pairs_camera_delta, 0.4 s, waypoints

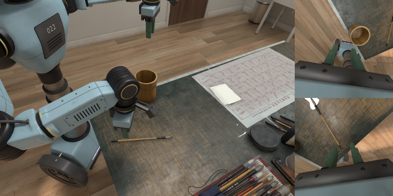R -68 106 620, -3 69 73, -14 72 -68, 34. L 12 -280 790, -3 69 73, -30 69 -66, 38. Camera 1449, 3 -69 -73

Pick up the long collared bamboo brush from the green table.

R: position x=+27 y=+20 z=+101 rotation rx=+0.7 ry=-8.7 rz=-9.4 | L: position x=+0 y=+0 z=+0
